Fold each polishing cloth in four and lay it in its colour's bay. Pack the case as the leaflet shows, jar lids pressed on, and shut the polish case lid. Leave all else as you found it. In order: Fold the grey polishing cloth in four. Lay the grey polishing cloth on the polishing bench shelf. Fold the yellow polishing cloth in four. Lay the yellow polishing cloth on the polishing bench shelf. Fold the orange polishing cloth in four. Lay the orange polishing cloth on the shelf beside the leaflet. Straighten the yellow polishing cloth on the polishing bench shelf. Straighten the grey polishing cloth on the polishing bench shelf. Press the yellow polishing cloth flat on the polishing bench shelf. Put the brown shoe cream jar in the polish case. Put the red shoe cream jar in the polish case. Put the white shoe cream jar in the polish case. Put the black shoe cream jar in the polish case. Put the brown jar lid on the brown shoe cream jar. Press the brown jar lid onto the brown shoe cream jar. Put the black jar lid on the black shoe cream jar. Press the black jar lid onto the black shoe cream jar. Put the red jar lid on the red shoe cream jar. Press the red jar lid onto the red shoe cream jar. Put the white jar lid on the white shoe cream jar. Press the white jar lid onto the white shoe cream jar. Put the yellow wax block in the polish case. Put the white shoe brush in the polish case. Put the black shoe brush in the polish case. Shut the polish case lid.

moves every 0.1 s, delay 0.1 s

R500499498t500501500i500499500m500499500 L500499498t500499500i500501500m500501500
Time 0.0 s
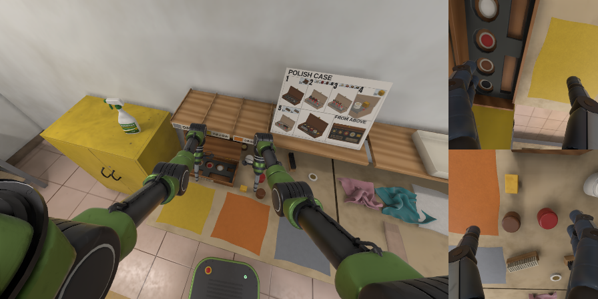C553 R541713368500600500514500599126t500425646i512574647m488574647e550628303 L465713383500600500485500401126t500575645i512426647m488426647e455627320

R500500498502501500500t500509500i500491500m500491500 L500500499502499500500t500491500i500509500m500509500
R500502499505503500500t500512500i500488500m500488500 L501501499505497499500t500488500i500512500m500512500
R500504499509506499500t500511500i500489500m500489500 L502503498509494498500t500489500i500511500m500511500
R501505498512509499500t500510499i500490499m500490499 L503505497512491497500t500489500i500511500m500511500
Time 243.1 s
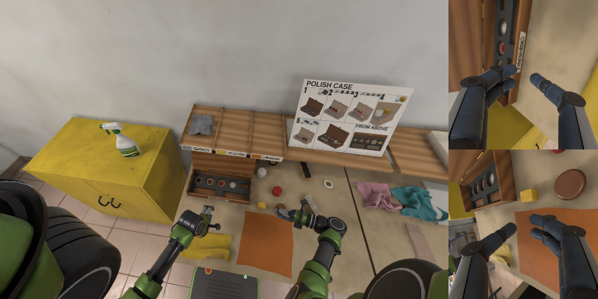C554 R569720317447574541576563484019t500482645i512517646m488517646e558658233 L486723317524570567496570428019t500519646i512483646m488482647e434651219

hold
hold
hold
hold
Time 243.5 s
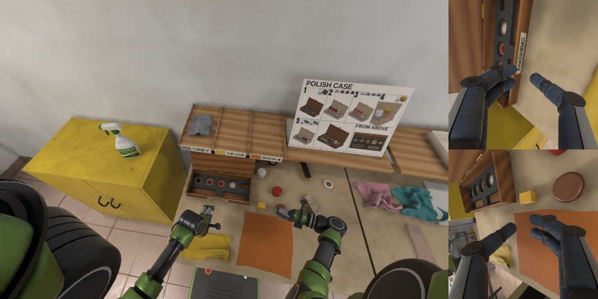C553 R568720317447575541576563483019t500482645i512517646m488517646e556658233 L484723317524571566496569428019t500519646i512483646m488482647e432650218

L499500496499503502500t500508500i500492500m500492500
L498502493498505505500t500512500i500488500m500488500
L498503490497509509500
L498505487496511512500t500506500m500494500
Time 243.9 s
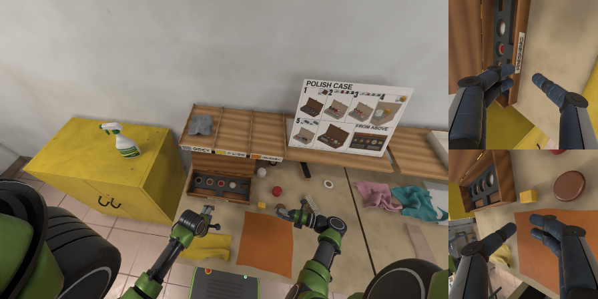C553 R567718319448575541576563483019t500482645i512517646m488517646e555655235 L483721318525572565493569428030t500524646i512477647m488477647e430648221

L498505485496513513500
L497506484495514513500
L497506484495514513500
L497506484495514514500
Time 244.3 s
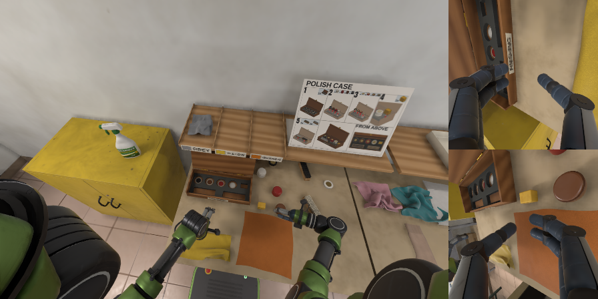C553 R567718319447575541576563483019t500482645i512517646m488517646e555655234 L482722313523578559474563427042t500530646i512471647m488471647e428649222

L497506484495514514500
L497506484495514514500
L497506484495514514500
L497505484495513514500
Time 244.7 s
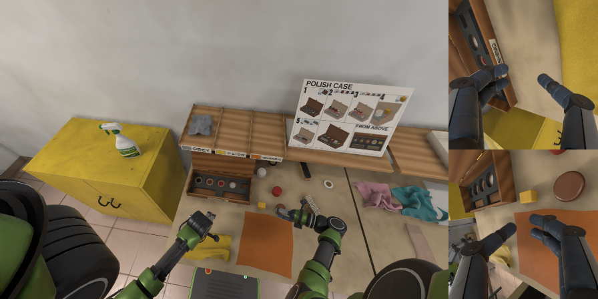C553 R567718319448575541576563483019t500482645i512517646m488517646e555655234 L481725308519584551453553430042t500530646i512471647m488471647e427649226

L497505484495513514500
L497505484495514513500
L497505485495514513500
L497505485495515513500
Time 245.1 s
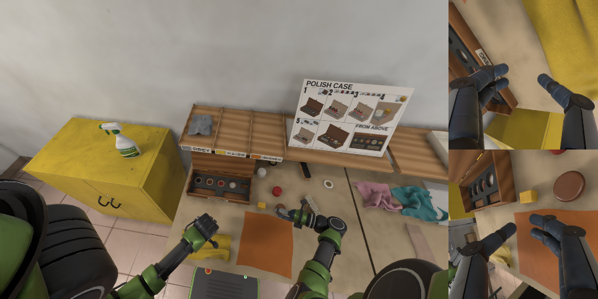C553 R567718319448575541576563483019t500482645i512517646m488517646e555655234 L480727303513589544436541435042t500530646i512471647m488471647e426650230

L497505485495515512500
L498506486494515510500
L498506488494516508500
L498506490493517507500
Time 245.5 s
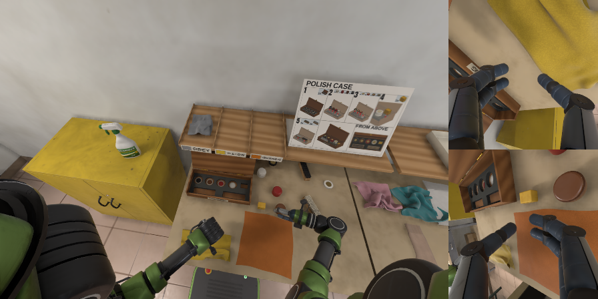C553 R567718319448575541576563483019t500482645i512517646m488517646e555655234 L479729298508593537421528446042t500530646i512471647m488471647e425651233

L497507490493518506500
L497507491493518505500
L497506491493518505500
L497506491493518505500
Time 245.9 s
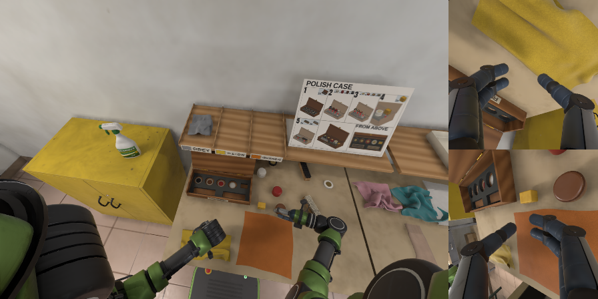C553 R567718319448575541576563483019t500482645i512517646m488517646e555655234 L479731295507596528410518460042t500530646i512471647m488471647e425651234

L497506491493518505500
L497506491492518505500
L497506492492518505500
L497506492492518505500
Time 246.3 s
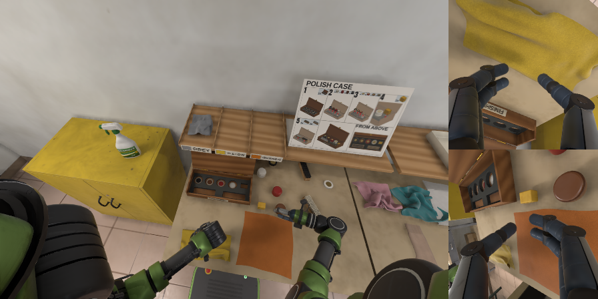C553 R567718319448575541576563483019t500482645i512517646m488517646e555655234 L478733292507598518403511478042t500530646i512471647m488471647e426651235

L498506491493518505500
L498506491493518504500
L498507491493518504500
L498507491493517504500
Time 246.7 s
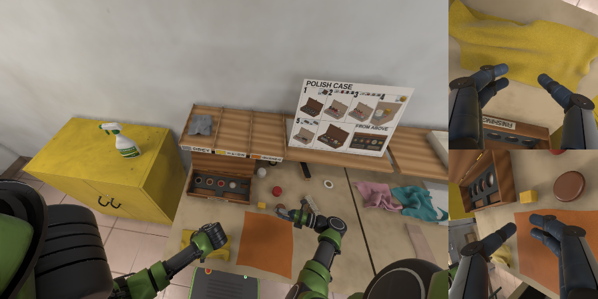C553 R567718319448575541576563483019t500482645i512517646m488517646e555655234 L477735289504600509400504498042t500530646i512471647m488471647e426652236

L499505493494514504500
L499503495495511503500
L500502496497507502500
hold
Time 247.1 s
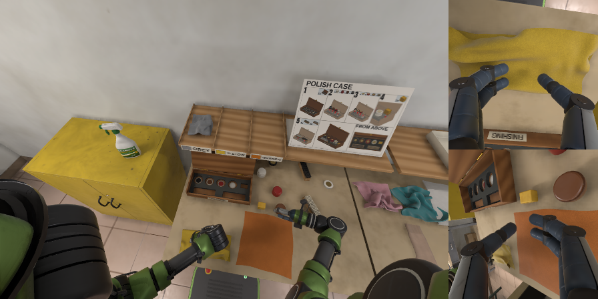C553 R567718319448575541576563483019t500482645i512517646m488517646e555655234 L476737287501600501401501514042t500530646i512471647m488471647e427652238

hold
hold
L499503500500499500500
L500506500500498500500
